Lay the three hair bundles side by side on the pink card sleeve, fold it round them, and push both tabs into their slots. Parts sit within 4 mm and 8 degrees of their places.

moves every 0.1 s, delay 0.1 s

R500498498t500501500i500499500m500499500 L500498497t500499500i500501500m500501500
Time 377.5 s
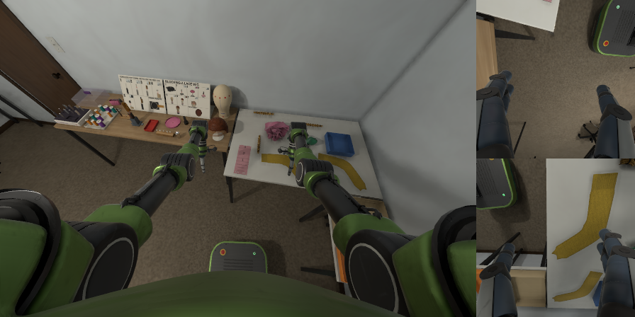C558 R576712372500600500504500600126t500425646i512574647m488574647e565626309 L449713377500600500497500400126t500575645i512426647m488426647e447625314

R496499501502496502500t500509500i500491500m500491500 L502499501502503498500t500491500i500509500m500509500
R490500507505491505500t500512500i500488500m500488500 L506502507506509494500t500488500i500512500m500512500
R481502513510482510500t500511500i500489500m500489500 L511504515511517489500t500489500i500511500m500511500
R472502519514473514500t500510499i500490499m500490499 L515505522516525485500t500489500i500511500m500511500
R467500521517466516500t500511500i500489500m500489500 L517503525520531483500t500489500i500511500m500511500
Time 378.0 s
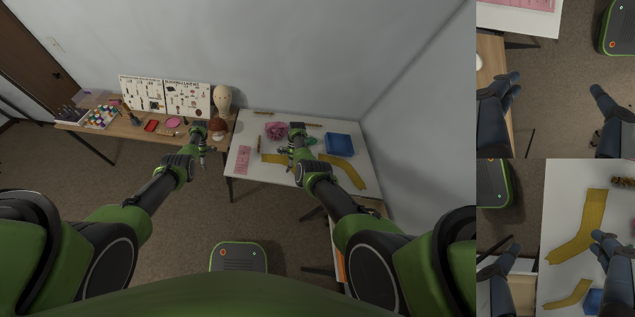C558 R572712376492599506491493599106t500438646i512561647m488561647e565626308 L451715381509599507484508402107t500563646i512439647m488439647e447625314

R465497521518463517500t500511500i500489500m500489500 L518501525521535483500t500489500i500511500m500511500
R465496517518461515500t500512500i500488500m500488500 L517499522521538485500t500489500i500511500m500511500
R466495514517460514500t500511500i500489500m500489500 L516497519521539488500t500489500i500511500m500511500
R468494510517459511500t500511500i500489500m500489500 L513496515521540491500t500489500i500511500m500511500
R471494507516458509500t500511500i500488500m500488500 L511494512521540493500t500489500i500511500m500511500
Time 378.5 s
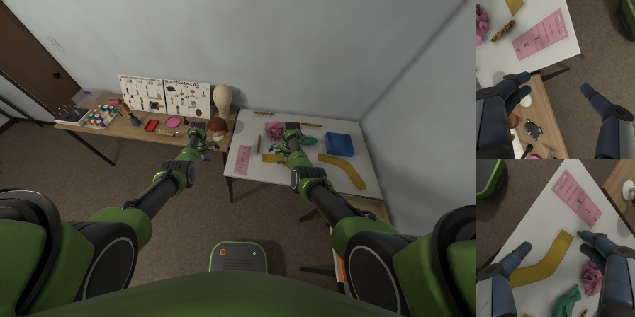C558 R557712385462591517445463575072t500455646i512544647m488544647e561631305 L459715392539589523444543429073t500546646i512455647m488455647e446630310

R473493503516458507500t500503500i500498500m500498500 L508494508520541496500t500489500i500511500m500511500
R475493501516457506500t500508499i500494499m500494499 L505493506520541499500t500493499i500506499m500506499
R479493498516457503500t500504500i500496500m500496500 L502494503519542502500i500503500m500503500
R482493497515456501500t500505500i500495500m500495500 L499494502519542505500t500493498i500505499m500505499
R486495496515456499500t500508499i500494500m500494500 L495495501519541508500t500485497i500511498m500511498
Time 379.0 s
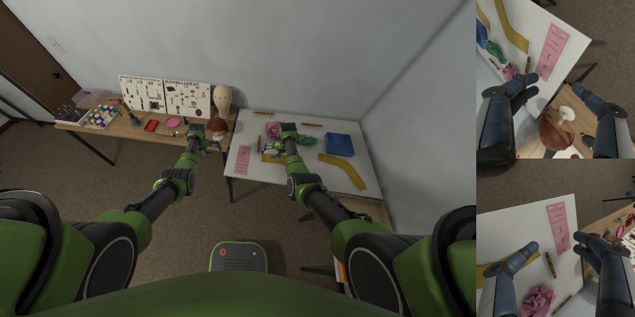C558 R545709386446584508418445519052t500465645i512534647m488534647e558635300 L463713396555582517419557488050t500534645i512466647m488466647e446635305

R489495496515456497500t500518496i500487498m500487498 L491495501519541510500t500496500i500503500m500503500
R492496495515457495500t500499500i500499500m500499500 L488496501518540513500t500505502i500498501m500498501
R495496496515457492500t500494501 L485495502518540515500t500509502
R498495497514458490500i500506501m500506501 L481495502518539518500
R501495499514458488500 L478493504518538521500
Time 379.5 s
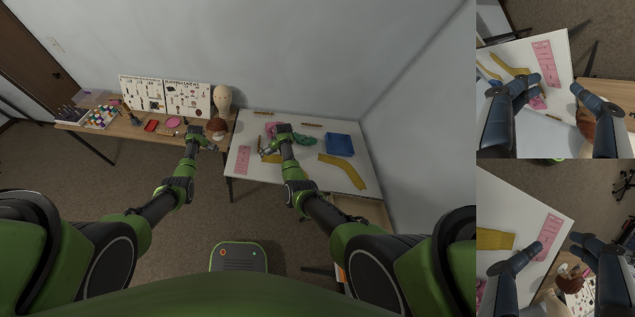C558 R542707385452587492424454455044t500469645i512530646m488530646e556639295 L458711397548587507423538551046t500532645i512469647m488469647e445640299

R504494501514459486500 L475491506518536523500i500499500m500499500
R507494503515460484500 L474488508517535525500
R509491506515460482500 L471486510517533528500
R511489508515461481500 L470483511517532530500
R510488509514466481500 L472482511516527529500
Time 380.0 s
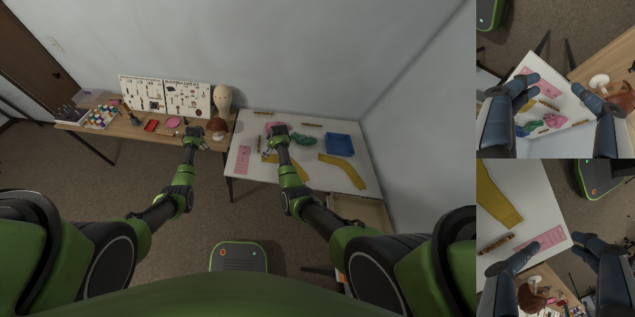C558 R545705386480597490459482411048t500467645i512532647m488532647e553643290 L446707401519597512455497589048t500533645i512468647m488468647e445644292

R509489509512473484500 L476482509513521525500
R506491507508482489500 L483486507509514517500
R504495503504491494500
hold
hold
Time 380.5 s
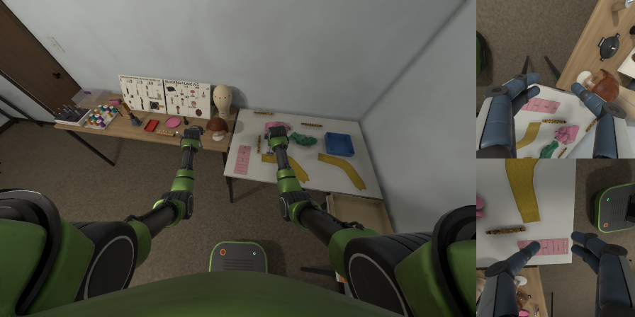C558 R548702390500600499487499401048t500467645i512532647m488532647e552645286 L438702405496597525483475595048t500533645i512468647m488468647e445647288

R500499499
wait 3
R500498498 L500498498
L500498497
hold
R500499498
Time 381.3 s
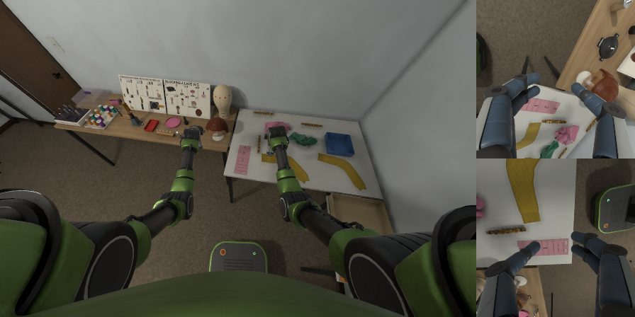C558 R548701390500600499487499401048t500467645i512532647m488532647e552646286 L438701405496597525483475595048t500533645i512468647m488468647e445647287

hold
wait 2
B501499499
B506493494
L501499499500500501500 B514482485
B523471475
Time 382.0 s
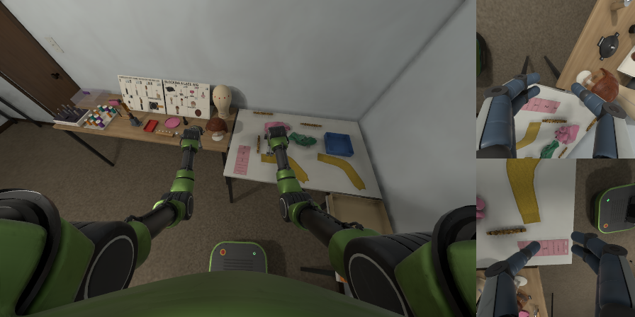C557 R548701390500600499487499401048t500467645i512532647m488532647e553646287 L438701405496597525483475595048t500533645i512468647m488468647e446647288

R507503503500500501500 B529462467
B534456462
B535453461
B533456463
B529462467
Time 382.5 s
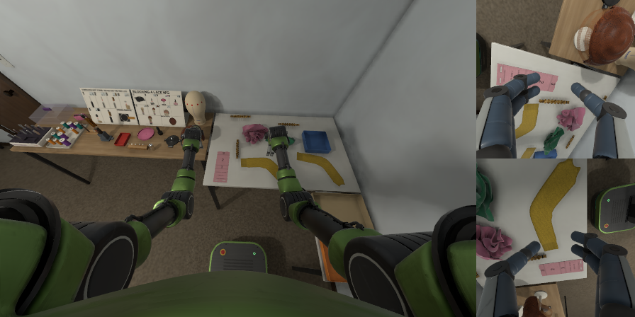C558 R548702390500600499487499401048t500467645i512532647m488532647e552645285 L438702404495597525483475595048t500533645i512468647m488468647e445647286

B522471474
B514482484
B506493494
B504499499
B507500500
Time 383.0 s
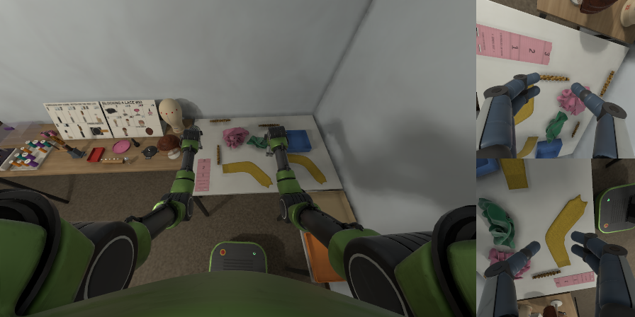C558 R546702389499600499488499401048t500467645i512532647m488532647e549646284 L436701403495597525483475595048t500533645i512468647m488468647e442648285

B514498500
B520496500
B525495500
B530495500
B535494500
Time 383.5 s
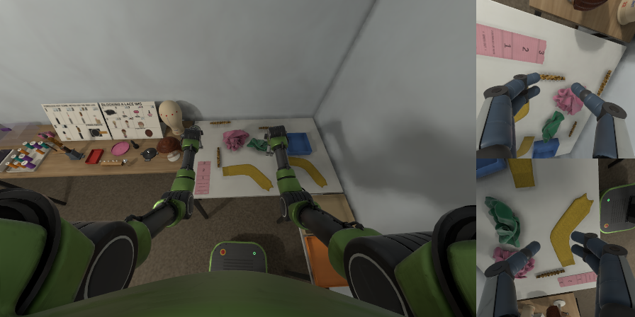C557 R548701391500600500488500401048t500467645i512532647m488532647e553645287 L438701406495597525483475595048t500533645i512468647m488468647e445647289

R499498497 B538494500
B541493501
B545493500
B548492500
B550492500
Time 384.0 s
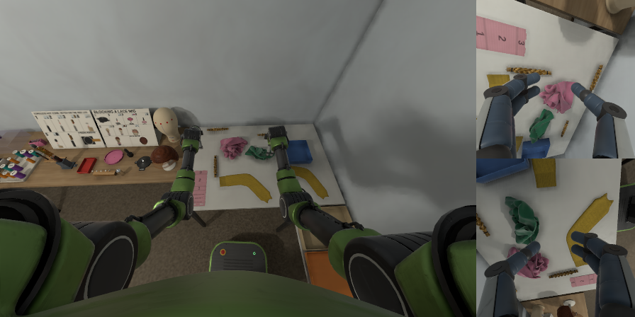C557 R548701390500600500488500401048t500467645i512532647m488532647e553646287 L438701405495597525483474595048t500533645i512468647m488468647e445647288

B551491500
B552491500
B553491500
B553492500
B551492500
